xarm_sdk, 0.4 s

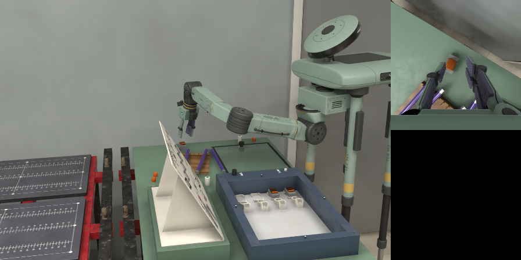R 647 -430 897, 8 -28 -96, -97 -25 -1, 44. Base. Camera 1518 1678 1675, -38 -87 -32, -91 41 -2
arm.set_servo_cartesian([646.8, -430.2, 897.3, -179.6, -17.0, -75.8])
arm.set_gripper_position(315)
base.move(0.0, 0.0, 0.0)

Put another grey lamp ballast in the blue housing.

arm.set_servo_cartesian([658.6, -430.7, 885.9, -180.1, -0.1, -97.6])
base.move(-0.1, 0.1, 0.0)
